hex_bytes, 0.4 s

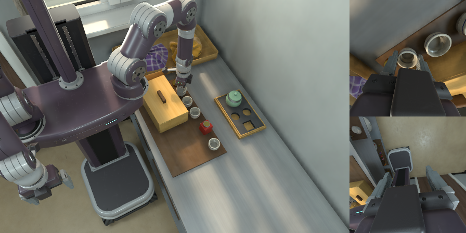R -348 795 223, 0 100 0, -89 0 -47, 94. L 64 1065 834, 0 100 0, -30 0 -95, 52. Base. Camera 1107, 2 85 53, 100 -3 0

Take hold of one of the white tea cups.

80080080080080080000097A8025EF8068067AB90B800800800
